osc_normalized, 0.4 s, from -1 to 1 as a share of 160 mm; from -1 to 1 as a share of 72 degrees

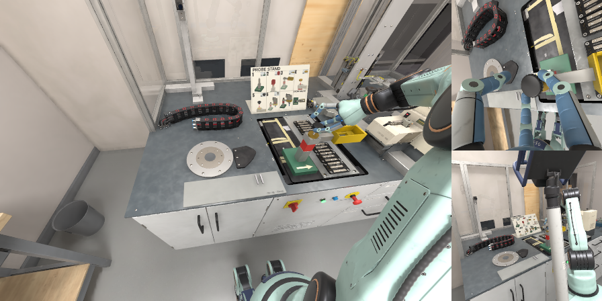R 485 -249 1115, 49 39 -78, -60 -51 -62, 49, tips 0 -38 147, 29 14 155, -24 12 153. Base. Camera 52 199 1497, 66 -10 -74, -14 -99 0

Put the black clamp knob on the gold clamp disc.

[-0.008, -0.003, -0.068, -0.006, -0.013, -0.001, 0.52, 0.000, 0.000, 0.000, 0.000, 0.000, 0.000, 0.000, 0.000, 0.000, 0.000, 0.000, 0.000]
